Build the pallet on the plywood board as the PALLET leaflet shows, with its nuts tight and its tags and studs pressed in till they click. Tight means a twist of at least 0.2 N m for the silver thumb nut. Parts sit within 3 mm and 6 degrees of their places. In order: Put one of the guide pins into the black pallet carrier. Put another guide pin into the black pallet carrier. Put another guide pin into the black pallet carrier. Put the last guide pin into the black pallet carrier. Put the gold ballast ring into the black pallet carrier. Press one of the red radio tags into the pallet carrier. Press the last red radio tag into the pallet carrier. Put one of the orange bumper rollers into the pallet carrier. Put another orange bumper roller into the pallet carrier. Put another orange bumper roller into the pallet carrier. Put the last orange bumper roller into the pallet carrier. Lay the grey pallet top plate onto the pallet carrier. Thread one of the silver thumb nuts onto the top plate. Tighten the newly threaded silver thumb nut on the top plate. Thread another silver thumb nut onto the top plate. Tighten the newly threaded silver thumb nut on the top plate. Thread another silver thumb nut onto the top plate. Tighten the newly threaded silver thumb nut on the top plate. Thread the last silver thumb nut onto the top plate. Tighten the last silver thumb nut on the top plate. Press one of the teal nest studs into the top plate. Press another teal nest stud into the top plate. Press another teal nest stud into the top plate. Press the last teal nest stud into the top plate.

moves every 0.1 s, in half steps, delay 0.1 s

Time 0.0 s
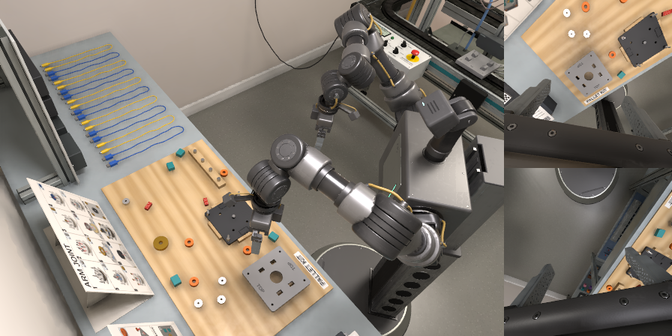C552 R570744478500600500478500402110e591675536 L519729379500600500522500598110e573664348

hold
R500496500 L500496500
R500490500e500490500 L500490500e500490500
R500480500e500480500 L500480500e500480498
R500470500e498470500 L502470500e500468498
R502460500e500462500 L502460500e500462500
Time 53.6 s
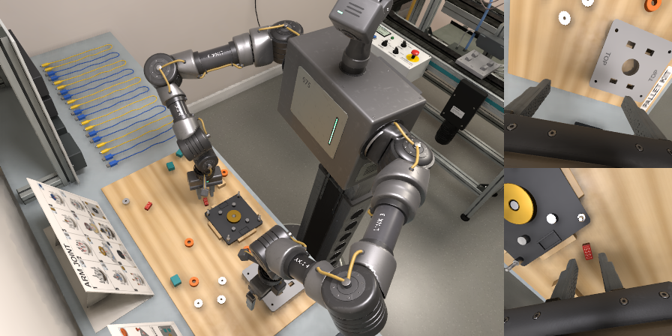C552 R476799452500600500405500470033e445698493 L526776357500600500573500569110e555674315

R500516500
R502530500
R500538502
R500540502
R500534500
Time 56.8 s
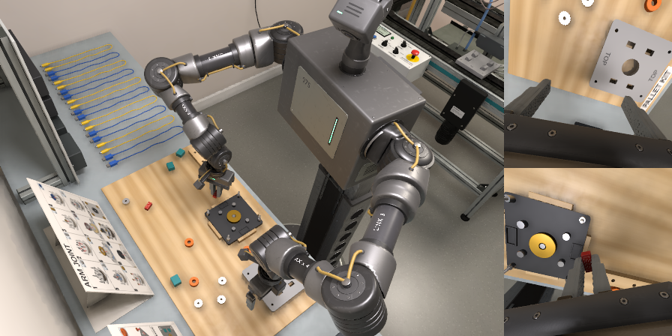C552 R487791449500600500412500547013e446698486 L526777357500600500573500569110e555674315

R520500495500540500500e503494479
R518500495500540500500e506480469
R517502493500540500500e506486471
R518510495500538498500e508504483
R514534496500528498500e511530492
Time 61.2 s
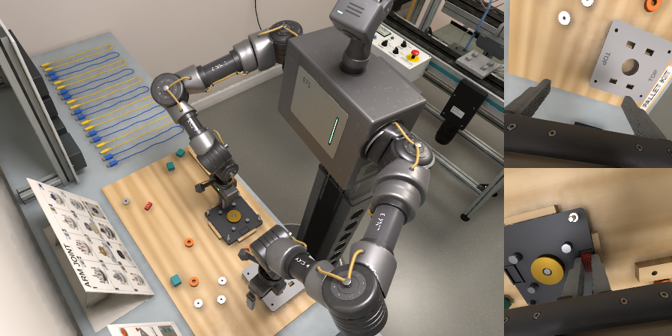C552 R493804447501600499439501579013e450707482 L526776357500600500573500569110e555674315

R502496500
R500486502
hold
R502490500
hold
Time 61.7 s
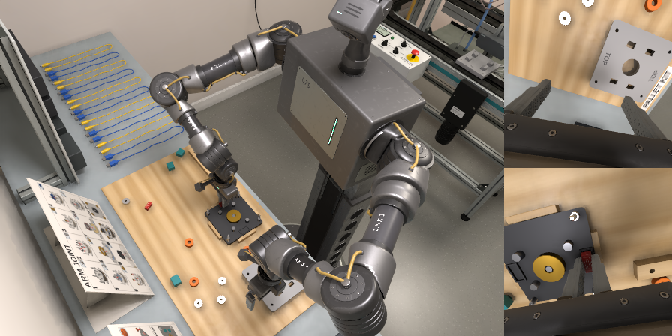C552 R493802447501600499439501579013e450705482 L526776357500600500573500569110e555674315

hold
hold
hold
R498500500
R498500498500500502500
R498504498501500504500
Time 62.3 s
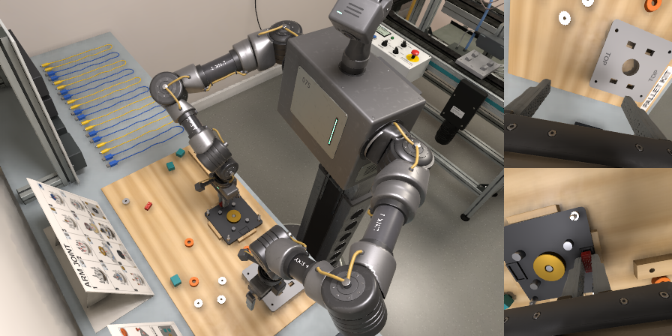C552 R493802447501600499439501579013e450705482 L526777357500600500573500569110e555674315

R498508498
R498512500
R500512502
R500512502
hold
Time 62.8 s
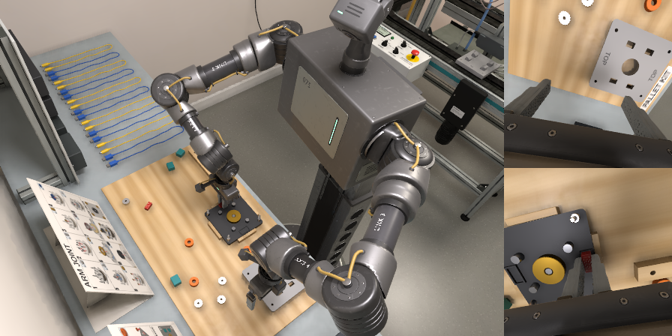C552 R492803447499600499439500579013e450706481 L526776357500600500573500569110e555674315

hold
R500504500
R500498500500500500500
hold
hold
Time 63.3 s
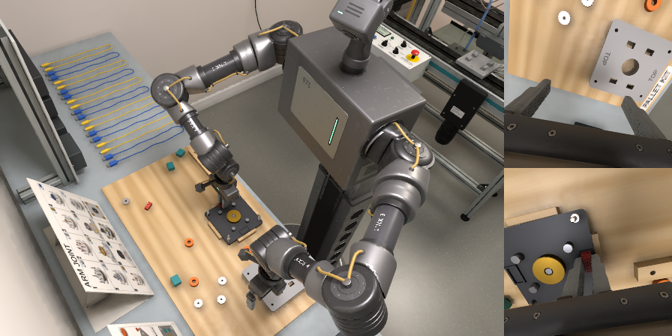C552 R492803447499600499439500579013e450706481 L526777357500600500573500569110e555674315

hold
R500498500
R500498500
R500498502502500498500
R500504502
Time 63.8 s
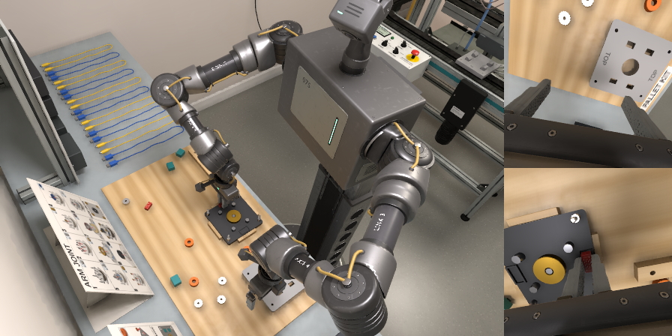C552 R492803447499600499439500579013e450706481 L526776357500600500573500569110e555674315

R500508502
R502512502
hold
hold
R500512502
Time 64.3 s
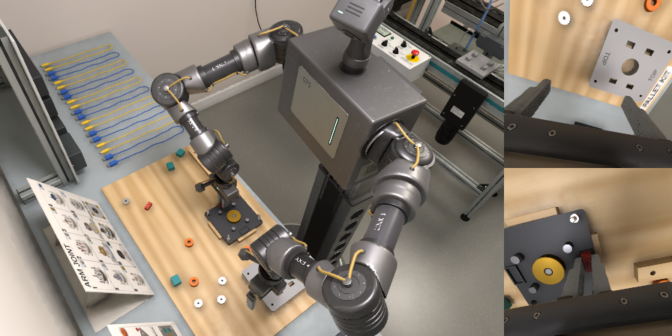C552 R492803447499600499439500579013e450706481 L526776357500600500573500569110e555674315

hold
hold
R500504500
R500498500500500500500
R500498500
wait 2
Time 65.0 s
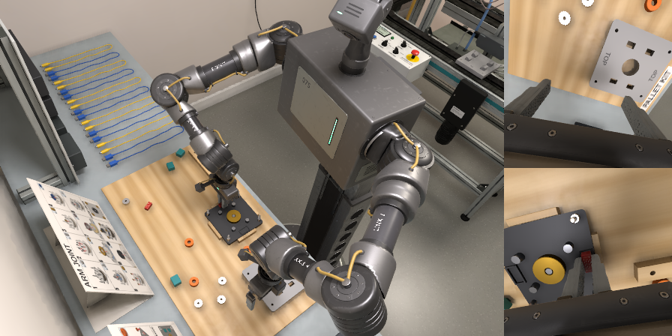C552 R492803447499600499439500579013e450706481 L526777357500600500573500569110e555674315

hold
hold
hold
R502498502502500500500
R502500502502500498500
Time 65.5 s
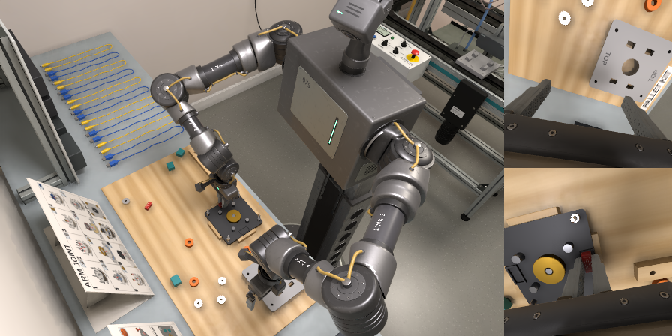C552 R492803447499600499439500579013e450706481 L526776357500600500573500569110e555674315

R502506502
R500512502
R500510502
R500506500
hold
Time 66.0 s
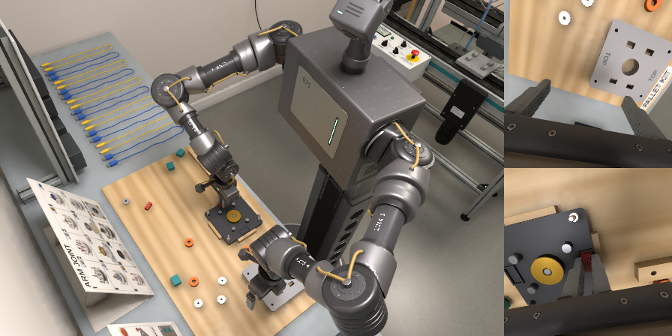C552 R492804447500600500439500579013e450707482 L526776357500600500573500569110e555674315

hold
R500502500500500502514
R500500500500500502513
hold
hold
hold
